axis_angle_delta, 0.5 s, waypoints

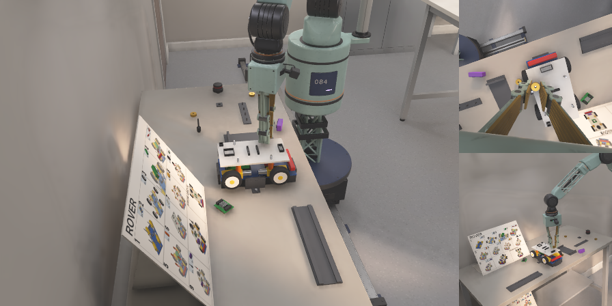R 812 -387 122, 0 0 -100, 91 -43 0, 23. Base. Camera 1847 -574 798, -81 6 -58, 9 100 -3

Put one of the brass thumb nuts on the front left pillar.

position: 0.0 0.0 -0.2; rotation: 0.00 0.00 -1.00 47.6; gripper: 1.1
